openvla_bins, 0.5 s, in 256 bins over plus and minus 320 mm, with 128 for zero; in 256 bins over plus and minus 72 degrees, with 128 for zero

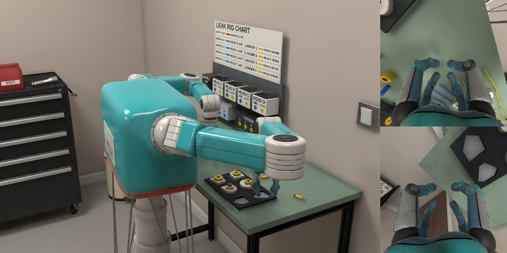R 240 205 1310, 2 94 35, 86 -19 47, 41, tips 0 -28 123, 28 0 123, 0 27 123, -27 0 123. L 87 109 1698, 3 94 35, -80 23 -56, 24, tips 0 19 123, 19 0 123, 0 -19 123, -19 0 123. Base. Camera 752, -2 -94 -35

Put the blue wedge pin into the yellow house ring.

128 128 128 128 128 128 83 128 128 128 128 128 128 128 128 128 128 128 128 120 117 161 127 95 117 50 128 128 128 128 128 128 128 128 128 128 128 128 128 128 128
